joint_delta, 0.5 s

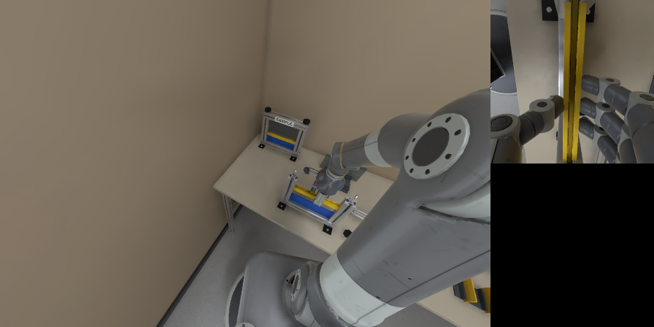R joints 14 6 3 132 -13 44 0, 440 -81 174, 6 -3 -100, 93 -37 7, 14, tips 0 -21 175, 30 17 178, 0 17 178, -30 18 178. Torso joints 805. Base. Camera 17 172 821, 64 12 -76, 19 -98 0

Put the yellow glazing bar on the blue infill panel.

R497557497521519404533486t500516493i500491496m500490496r500491497 B500500500
